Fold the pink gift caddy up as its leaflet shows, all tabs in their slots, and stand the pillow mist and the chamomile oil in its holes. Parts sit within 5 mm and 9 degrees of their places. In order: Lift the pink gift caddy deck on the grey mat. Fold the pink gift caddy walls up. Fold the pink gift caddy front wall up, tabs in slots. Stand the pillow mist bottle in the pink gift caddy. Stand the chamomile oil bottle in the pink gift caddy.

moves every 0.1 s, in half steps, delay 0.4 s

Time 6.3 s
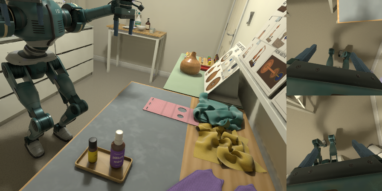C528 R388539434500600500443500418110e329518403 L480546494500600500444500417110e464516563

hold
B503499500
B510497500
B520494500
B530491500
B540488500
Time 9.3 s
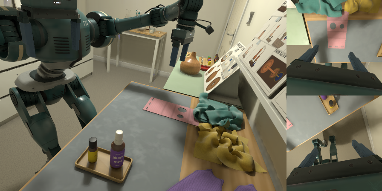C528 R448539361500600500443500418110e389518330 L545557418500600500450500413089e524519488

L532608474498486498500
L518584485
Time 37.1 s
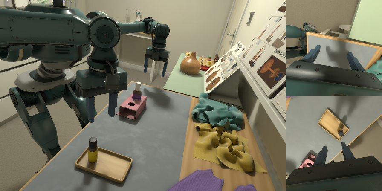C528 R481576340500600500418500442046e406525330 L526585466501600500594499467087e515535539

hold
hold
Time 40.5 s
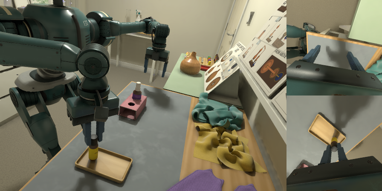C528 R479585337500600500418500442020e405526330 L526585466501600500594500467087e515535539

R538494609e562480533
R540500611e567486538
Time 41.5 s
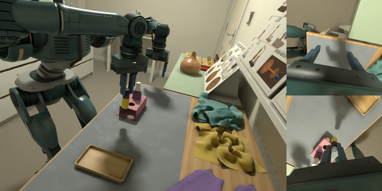C528 R497574387499600500418499442020e435517349 L526585466501600500594499467087e515535539

hold
hold
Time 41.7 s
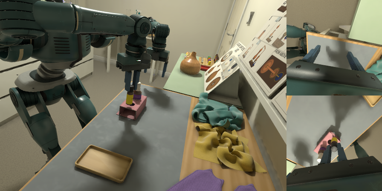C528 R500575395500600500418499442020e439518353 L526585466501600500594499467087e515535539

hold
R500506500
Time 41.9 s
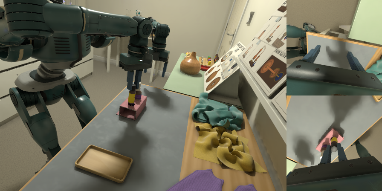C528 R501576397500600500418500442020e440518354 L526584466501600500594499467087e515535539

R500514500
R500520500
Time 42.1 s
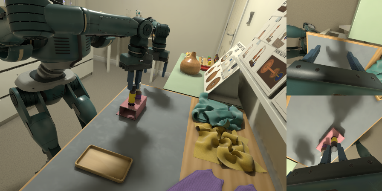C528 R501576397500600500418500442020e440518354 L526584466501600500594499467087e515535539

R500522498
R500528498
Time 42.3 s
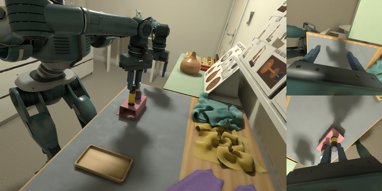C528 R501576397500600500418500442020e440518353 L526584466501600500594499467087e515535539

R500536500
R500540500
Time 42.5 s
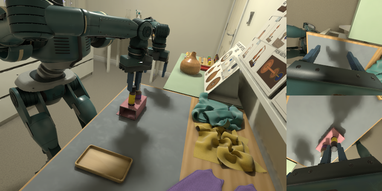C528 R501578397500600500418500442020e440519353 L526585466501600500594499467087e515535539

R500536500
R500528500
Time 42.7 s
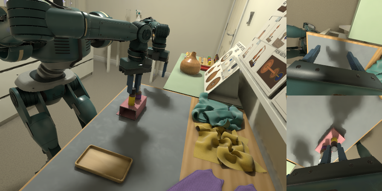C528 R501581397500600500418500442020e441520353 L526585466501600500594499467087e515535539

R500520500
hold
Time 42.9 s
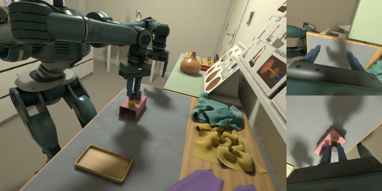C528 R501585397500600500418500442020e441523353 L526585466501600500594500467087e515535539

R500506500
hold
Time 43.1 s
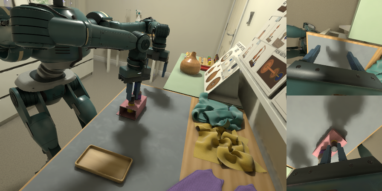C528 R501588397500600500418500442020e442524352 L526585466501600500594500467087e515535539

hold
R500500500
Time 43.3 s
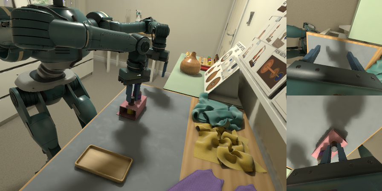C528 R501589397500600500418500442020e442524352 L526584466501600500594499467087e515535539

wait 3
R500500500500500500522
hold
hold
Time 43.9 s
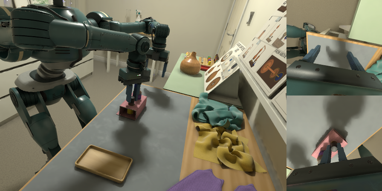C528 R501589397500600500418500442020e442524352 L526585466501600500594500467087e515535539

hold
hold
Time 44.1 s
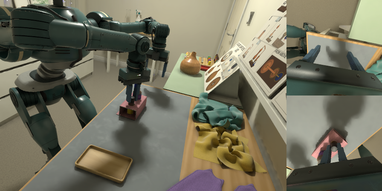C528 R501589397500600500418500442024e442524352 L526585466501600500594500467087e515535539

hold
R500494500
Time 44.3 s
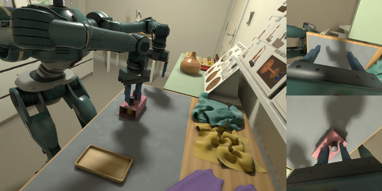C528 R501589397500600500418500442042e442524352 L526584466501600500594499467087e515535539

R500476498
R498450498500500500528
R492424499
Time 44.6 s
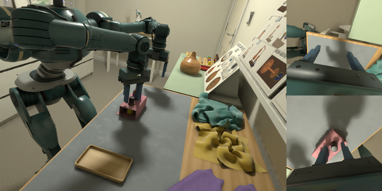C528 R501589397500600500418500442042e442524352 L526584466501600500594499467087e515535539

R478410501
R452406499
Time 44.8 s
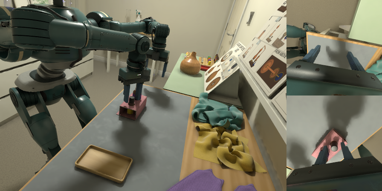C528 R501587397500600500418500442042e441524352 L526585466501600500594500467087e515535539

R438416497
R444436498
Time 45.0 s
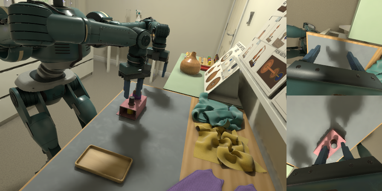C528 R500580397500600500418500442052e440520352 L526585466501600500594500467087e515535539

R462458498
R482480499
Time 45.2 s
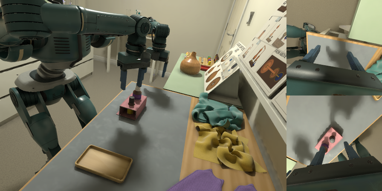C528 R496570397500600500418500442070e437516351 L526585466501600500594500467087e515535539

hold
R500500500
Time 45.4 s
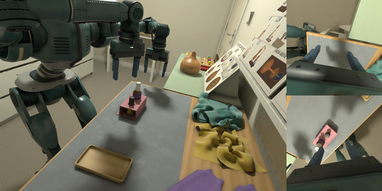C528 R490562397500600500418500442070e432512349 L526584466501600500594499467087e515535539

hold
hold
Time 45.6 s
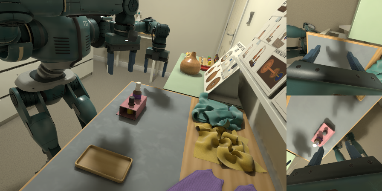C528 R487560397500600500418500442070e430511348 L526584466501600500594500467087e515535539

hold
hold
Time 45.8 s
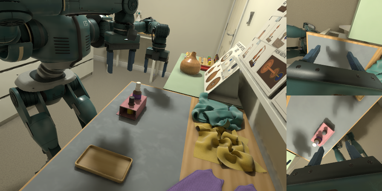C528 R487560397500600500418500442070e430511348 L526585466501600500594500467087e515535539

hold
hold
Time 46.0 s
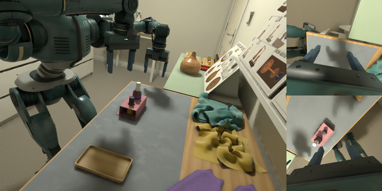C528 R487560397500600500418500442070e430511348 L526585466501600500594499467087e515535539

hold
hold
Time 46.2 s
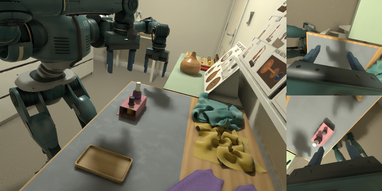C528 R487560397500600500418500442070e430511348 L526585466501600500594500467087e515535539

hold
hold
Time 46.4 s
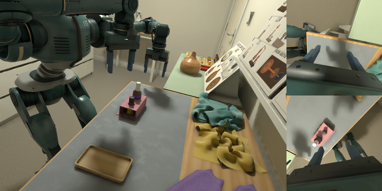C528 R487560397500600500418500442070e430511348 L526585466501600500594499467087e515535539

done
